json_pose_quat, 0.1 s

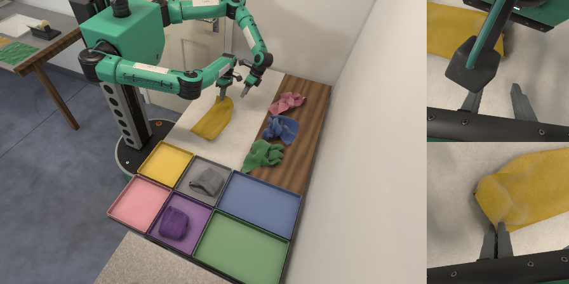R 491 134 50, 2 -35 -94, -15 -93 35, 2. L 609 156 108, -28 -28 -92, 3 95 -30, 42. Base. Camera 894 -853 1013, -26 56 -79, 91 42 0
{"right": {"position": [0.491, 0.134, 0.050], "rotation": [0.178, 0.981, -0.072, 0.021], "gripper": 0.002}, "left": {"position": [0.609, 0.156, 0.108], "rotation": [0.139, -0.037, -0.979, 0.146], "gripper": 0.042}, "base": [0.000, 0.000, 0.000]}

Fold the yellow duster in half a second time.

{"right": {"position": [0.492, 0.138, 0.037], "rotation": [0.221, 0.972, -0.074, 0.004], "gripper": 0.000}}
